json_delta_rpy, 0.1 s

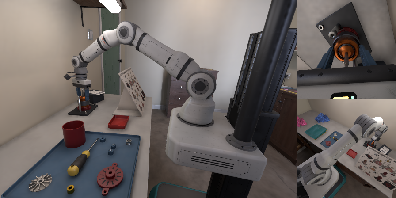R 741 -126 869, 0 0 -100, 98 -22 0, 58. Base. Camera 156 613 1164, 19 -93 -31, -97 -22 6

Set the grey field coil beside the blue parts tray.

{"arm": {"position": {"x": 0.3, "y": 0.1, "z": 2.1}, "grip": 0.44}}
